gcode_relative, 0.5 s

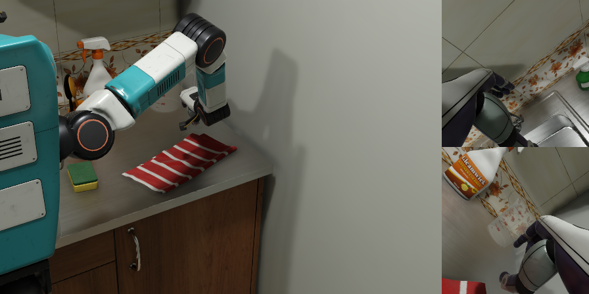R 432 -663 72, 48 -25 -84, 87 1 49, 27, tips 15 16 122, 15 80 123, 6 36 87, -9 31 79, -18 32 70. L 563 -98 309, 0 0 -100, -100 0 0, 93, tips 15 10 122, 21 -103 119, 4 -105 123, -13 -106 119, -28 -102 98. Camera -1085 204 1086, 70 -46 -54, -53 -85 3

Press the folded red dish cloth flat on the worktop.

T1 G91 G1 X4.9 Y-1.3 Z-8.2 A-0.1 B-0.3 C0.0 S28.0
